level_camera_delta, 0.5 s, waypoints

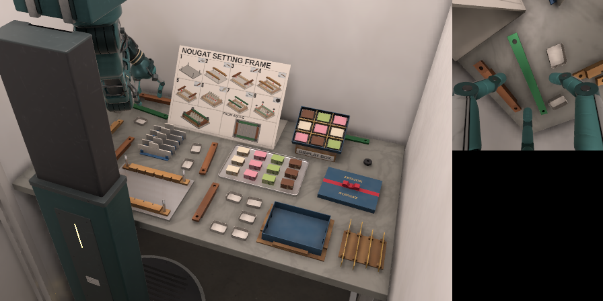R -315 941 1497, 0 100 0, -99 0 -16, 84, tips 0 -50 153, 44 25 153, -44 25 153. Base. Camera 1012, 0 63 78, 100 0 0

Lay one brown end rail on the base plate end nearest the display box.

R532509565500500500501t500500500i500500500m500500500 B500500500
